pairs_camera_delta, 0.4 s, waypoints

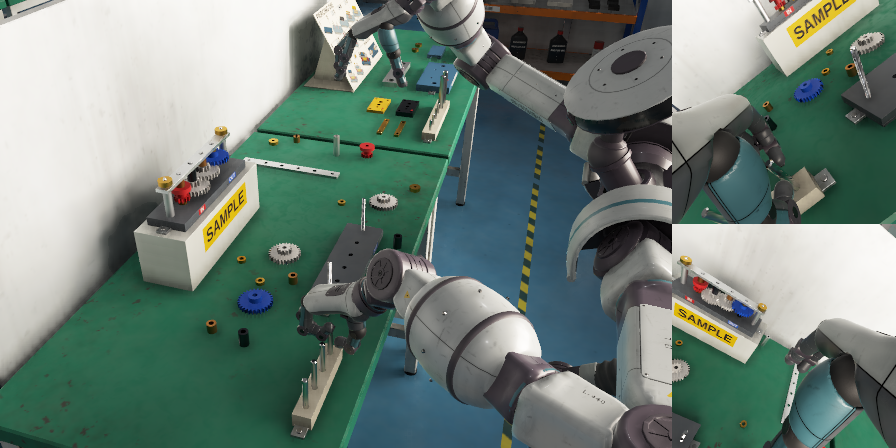R 76 -327 1428, 0 84 55, -93 -20 30, 119, tips 21 -13 152, 30 130 154, 6 130 155. L -16 215 1172, -10 81 58, 90 32 -30, 9, tips 24 -36 133, 27 -77 136, 8 -54 93. Base. Camera 877, 0 -84 -55

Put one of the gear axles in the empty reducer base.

R: position x=+0 y=+0 z=+0 | L: position x=+0 y=+3 z=+2 rotation rx=+0.0 ry=-0.1 rz=+0.0 grip=-9 thumb thumb_x=+0 thumb_y=-6 thumb_z=+0 index index_x=+1 index_y=+8 index_z=+0 middle middle_x=+0 middle_y=+0 middle_z=-1 | base forward=+0 left=+0 turn_left=+0.0
